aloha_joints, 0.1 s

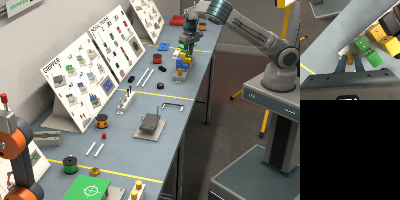R joints 34 55 -71 103 58 67 152, 145 -499 46, 0 -1 -100, 99 -11 0, 23. Torso joints 480. Base. Camera 1655 760 899, -60 -62 -50, -72 70 0
[0.592, 0.962, -1.240, 1.804, 1.008, 1.165, 2.645, 0.21, 0.480, 0.000, 0.000, 0.000]

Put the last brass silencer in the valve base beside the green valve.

[0.596, 0.971, -1.241, 1.799, 1.008, 1.175, 2.676, 0.00, 0.480, 0.000, 0.000, 0.001]
